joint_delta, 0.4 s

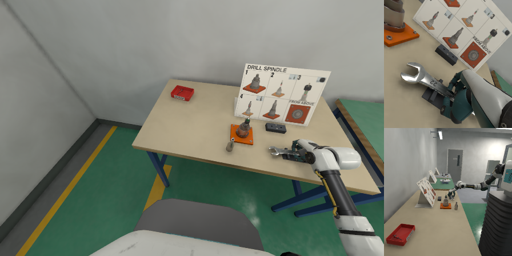R joints 2 43 98 38 -56 8, 473 -450 9, 6 0 -100, 100 -2 6, 8, tips 18 30 107, 19 62 108, 6 43 67, -10 40 60, -21 39 54. Torso joints 391. Base. Camera 73 5 628, 62 9 -78, 14 -99 -1

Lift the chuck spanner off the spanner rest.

R497531532515481529492t500506497i501491496m500500497r500501498l500501498 B500500500
